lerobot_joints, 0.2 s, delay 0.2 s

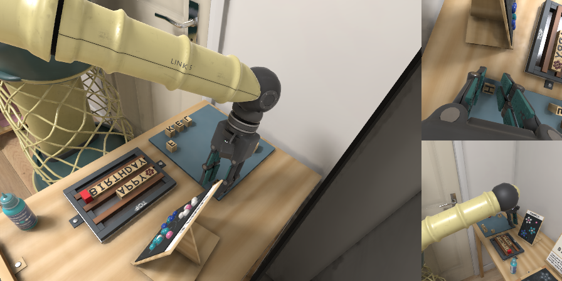R joints 108 16 57 80 -76 -84 -29, 841 -67 50, -3 -35 -94, -100 7 0, 33. Torso joints 555. Camera 1003 -379 536, -37 60 -71, 79 61 10
{"j1.pos": 108.3, "j2.pos": 15.5, "j3.pos": 56.5, "j4.pos": 80.2, "j5.pos": -76.3, "j6.pos": -84.3, "j7.pos": -29.1, "grip.pos": 29, "t1.pos": 555.1}

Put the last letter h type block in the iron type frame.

{"j1.pos": 108.2, "j2.pos": 15.5, "j3.pos": 56.5, "j4.pos": 80.2, "j5.pos": -76.4, "j6.pos": -84.2, "j7.pos": -29.2, "grip.pos": 14, "t1.pos": 555.1}
